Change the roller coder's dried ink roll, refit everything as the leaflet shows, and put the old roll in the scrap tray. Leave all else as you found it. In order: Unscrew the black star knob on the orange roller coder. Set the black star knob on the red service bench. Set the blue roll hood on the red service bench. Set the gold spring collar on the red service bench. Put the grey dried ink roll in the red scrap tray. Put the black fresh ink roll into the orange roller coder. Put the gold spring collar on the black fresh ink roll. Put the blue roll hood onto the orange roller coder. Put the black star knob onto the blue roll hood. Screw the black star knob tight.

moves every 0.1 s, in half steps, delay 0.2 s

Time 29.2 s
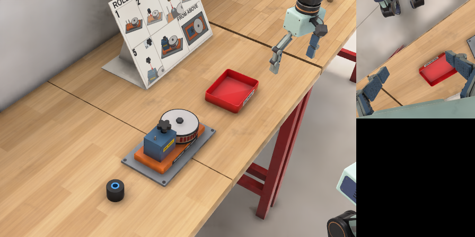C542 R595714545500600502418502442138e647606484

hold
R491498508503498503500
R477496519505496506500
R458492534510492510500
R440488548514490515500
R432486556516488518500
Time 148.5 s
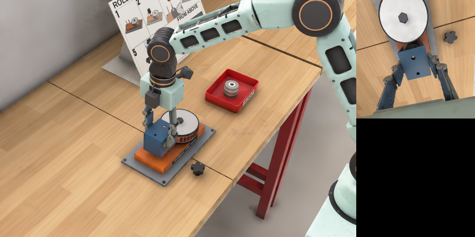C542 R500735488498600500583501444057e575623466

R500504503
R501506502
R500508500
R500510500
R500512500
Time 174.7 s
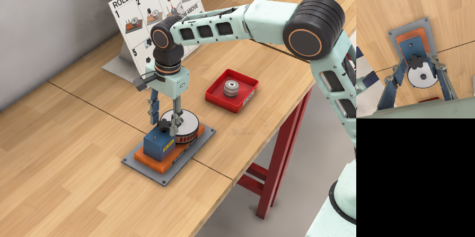C542 R504729492502600501407502536054e569621446

R500500500499398498500
R500500500499398498500
R500500500498396501500
R500500500498398501500
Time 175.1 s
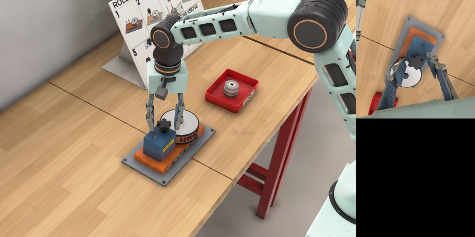C542 R504729492502600502405502469054e571620451

R500500500500398500500
R500500500500398500500
R500500500500398500500
R500500500500398500500
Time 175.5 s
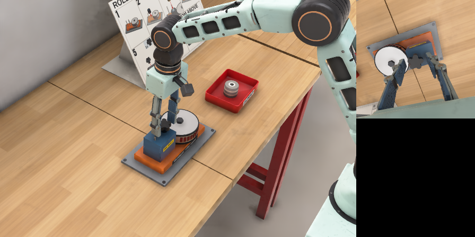C542 R504729492500600502464502407054e574620455

R500500500500396500500
R500500500499398498500
R500500500499398498500
R500500500498398501500
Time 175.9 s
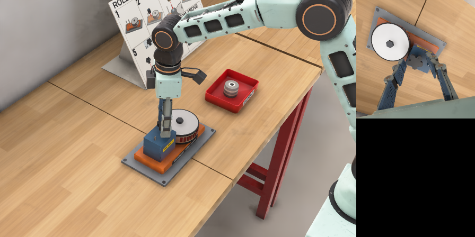C542 R503729492499600501532502405054e576620460

R501500502498398501500
R501500502500398500500
R500500500500398500500
R502500499500398500500
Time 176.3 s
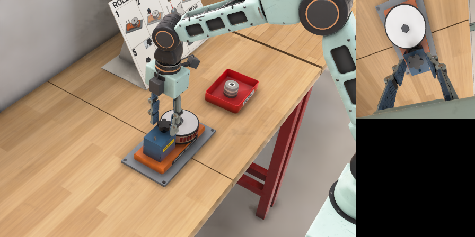C542 R503729492498600499589501455054e578621465

R500500500500398500500
R500500500500396500500
R500500500498396501500
R500500500498400501500
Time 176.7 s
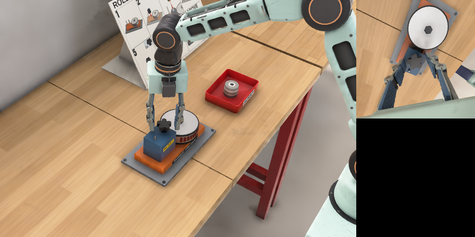C542 R503729492500600498591501541054e580622470

R500500500500420500500
R500502500500444500492
R499504498500470500500
R499508498500490500500
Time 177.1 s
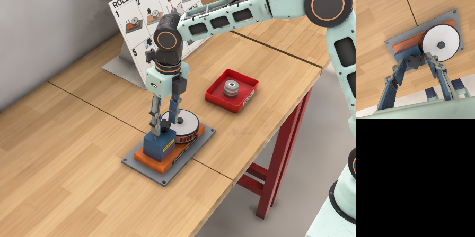C542 R504729491500600498560501580054e582623474

hold
hold
R500500500500502500460
R500500500500500500460
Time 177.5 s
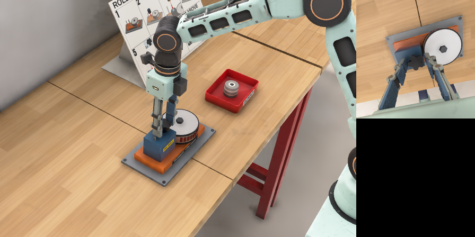C542 R503730491500600498556501583046e582624475

R500500500500500500460
hold
hold
hold
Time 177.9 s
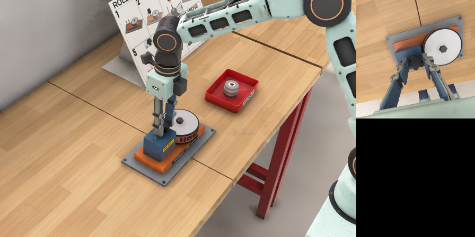C542 R503730491500600498556501583035e582624474

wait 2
R500500500500518500500
R500502500500538500500
R500502500500558500500
R500502500500574500500
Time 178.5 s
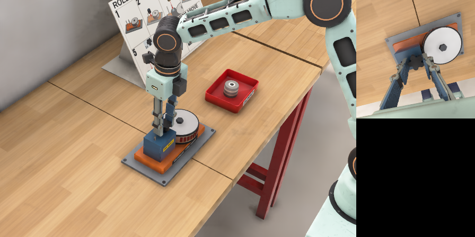C542 R503730491500600498571501570035e581623474

R500502500500580500500
R500502500500582500500
R501502502500582500500
R501502502500582500500
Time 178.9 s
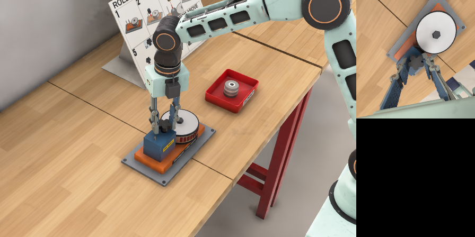C542 R503730492499600498599502517035e580622470

R501502502500582500500
R501502502500582500500
R501502502500582500500
R501502502500584500500
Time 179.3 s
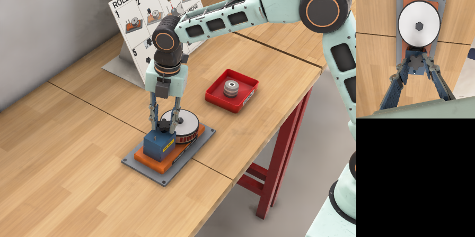C542 R503730492498600499593502463035e578621466

R501502502502584499500
R503502500502582499500
R503502500500582500500
R503502500500582500500
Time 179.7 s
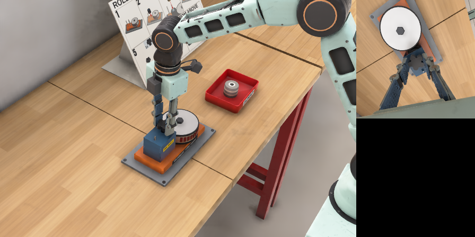C542 R503730492498600501553502415035e576621462

R503502500500582500500
R503502500500582500500
R503502500499582498500
R502502499499582498500
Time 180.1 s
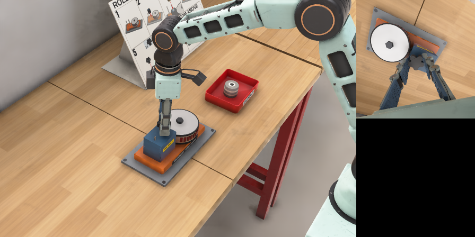C542 R503730493499600502485501401035e575620458

R502502499500582500500
R502502499500582500500
R502502499499582498500
R502502499499582498500
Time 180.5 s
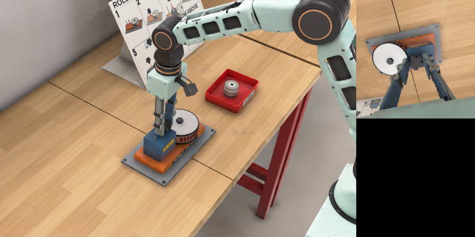C542 R504730493500600502430502429035e573620455

R502502499500582500500
R502502499500582500500
R500502497500582500500e486504475
R500502497500582500500
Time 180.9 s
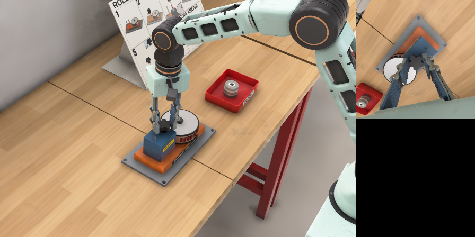C542 R504730492501600502403502475035e571620451

R500502497500584500500
R500502497500582500500
R500502497500582500500
R500504497500582500500
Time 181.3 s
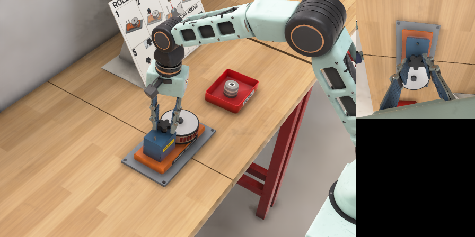C542 R504730492502600501407502537035e569621446

R499504498500582500500
R499504498500582500500
R499504498500582500500
R499504498500582500500
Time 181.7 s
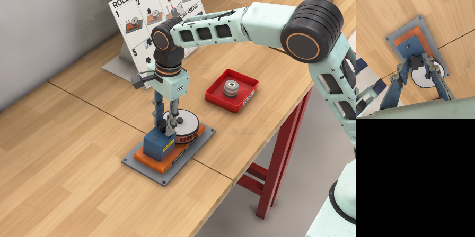C542 R504730491502600499447502585035e566622442

R499504498500582500500
R499504498500582500500
R499504498500584500500
R500504500500578500500
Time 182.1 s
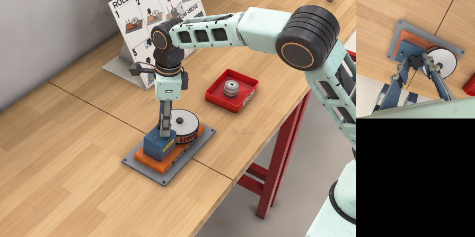C542 R504730491501600498515502599035e564624438

R500504500500564500500
R500504500500548500500
R500504500500526500500
hold
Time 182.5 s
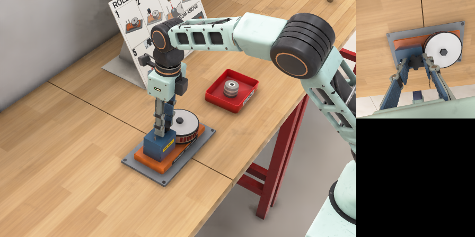C542 R503730491500600498553502585035e561626435

hold
R500502500500500500515
R500498500500500500518
R501494502
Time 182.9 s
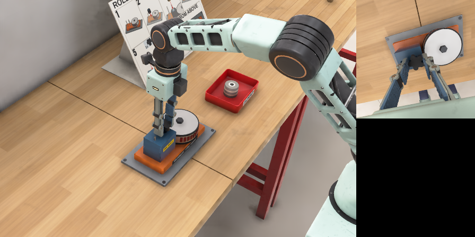C542 R503730491500600498557501582041e561626435

R500490503500494500500
R498492501500476500500
R500498500500454500500
R500500500500428500500
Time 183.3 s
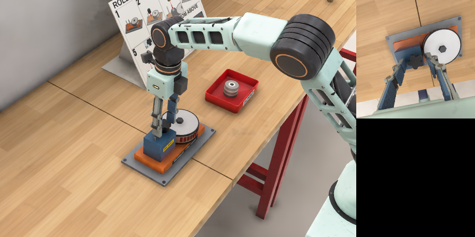C542 R503729491501600498550501587053e562625435

R500500500500408500500
R500498500500400500500
R501500502500398500500
R500500500498398501500
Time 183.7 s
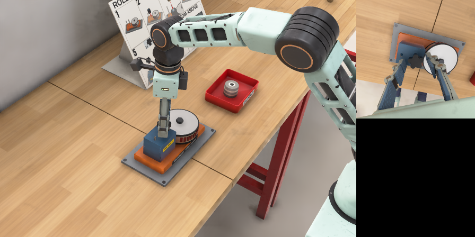C542 R504729491502600499488501599053e565623439

R500500500497396500500
R500500500500396500500
R498500501500398500500
R500500500500398500500
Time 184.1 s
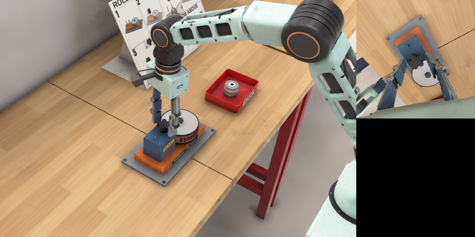C542 R504729492502600500421502561053e568621445

R500500500500398500500
R500500500500396500500
R500500500500398500500
R500500500498398501500
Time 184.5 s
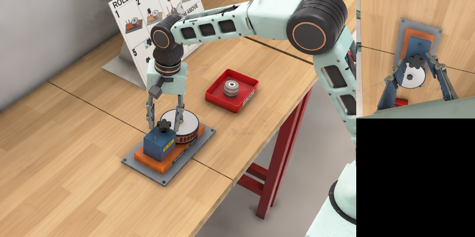C542 R504729492502600502401502488053e570620449

R500500500497398500500
R501500502500396500500
R500502500500396500500
R500500500500398500500
